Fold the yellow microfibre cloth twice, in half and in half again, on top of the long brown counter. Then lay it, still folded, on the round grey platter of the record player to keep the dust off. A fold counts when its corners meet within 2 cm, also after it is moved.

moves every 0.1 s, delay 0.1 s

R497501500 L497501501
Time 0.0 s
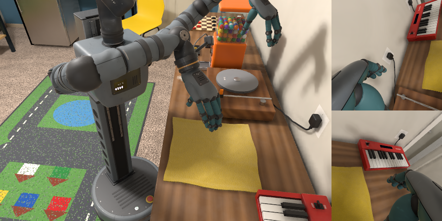C541 R527612380500600500562500421096t515488623i521606624m504606625r487607622l472604602e451569364 L581585452500600500438500578096t515512623i521394624m504394625r487393622l472396602e534577513

R497498500 L497498500
R498492500e509495505 L497492500e504491496
R498484501e510486505 L497484500e504484497
R497478501e510481505 L497478501e504478496
R497475501e509480506 L497475501e502474495
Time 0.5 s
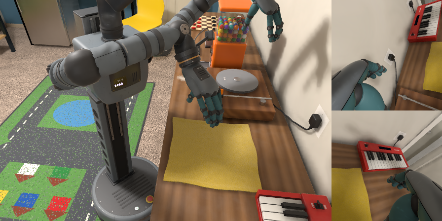C541 R527605380500600500562500421096t515488623i521606624m504606625r487607622l472604602e451563364 L581578452500600500438500578096t515512623i521394624m504394625r487393622l472396602e534571513

R498475500e509481506 L497476500e502474495
R498478500e510482505 L497478500e503477495
R498481500e510483505 L498480500e504479496
R498482500e510484505 L498481500e505481496
R497482501e510484505 L497482500e504481496
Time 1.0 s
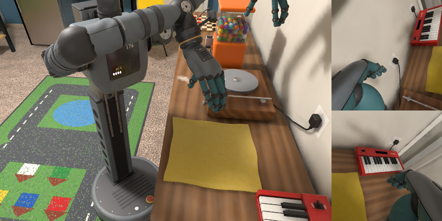C541 R528593380500600500562500421096t515488623i521606624m504606625r487607622l472604602e451551364 L581565452500600500438500578096t515512623i521394624m504394625r487393622l472396602e534558512

R497482501e510484505 L497483500e504482497
R497487500e510486503 L496487500e506486498
hold
hold
hold
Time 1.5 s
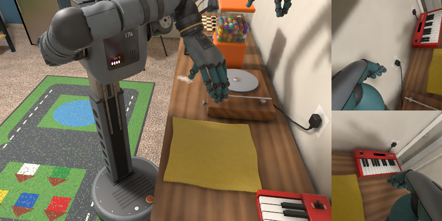C541 R527588380500600500562500421096t515488623i521606624m504606625r487607622l472604602e451544364 L581560451500600500438500578096t515512623i521394624m504394625r487393622l472396602e534553513

L497499501
R497499501
hold
R498501502501500499500
R499503505504501499500
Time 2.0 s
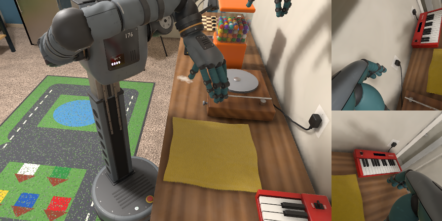C541 R528587380500600500562500421096t515488623i521606624m504606625r487607622l472604602e451544364 L581560452500600500438500578096t515512623i521394624m504394625r487393622l472396602e534552513

R499506509508501499500e510504504
R500509515512502498500e509504504
R501510520517504497500e510507503
R502511525521505497500e510509502
R503510529525507497500e510509501
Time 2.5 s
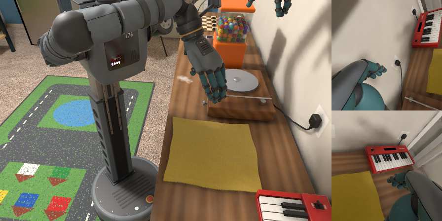C541 R530592390505596526558519420096t515488623i521606624m504606625r487607622l472604602e451546363 L581560452500600500438500578096t515512623i521394624m504394625r487393622l472396602e534552513

R503508533529509498500e510510501
R503506537534512499500e510511501
R504502539537515500500e510512500
R505497539540518502500e511513500
R506491538543521505500e511514500
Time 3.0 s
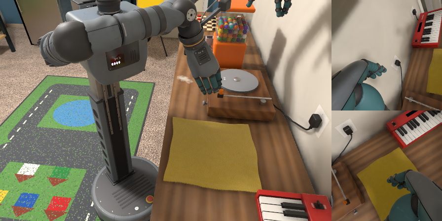C541 R534592413521561577539567437096t515488623i521606624m504606625r487607622l472604602e451550360 L581560452500600500438500578096t515512623i521394624m504394625r487393622l472396602e534552513

R509485533546524508500e510514500 L497501500
R513480526548527511500e510515500
R517477517550529515500e511517500
R520477506552531518500e510517499
R523479494552533521500e510518499
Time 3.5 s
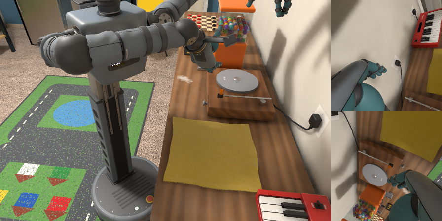C541 R547577424567486573499598520096t515488623i521606624m504606625r487607622l472604602e451556358 L581560452500600500438500578096t515512623i521394624m504394625r487393622l472396602e534552513

R525484483553534524500e510520499
R526492473554534526500e510519500
R525502464554534527500e510517501
R522513458554534528500
R516524455553534529500
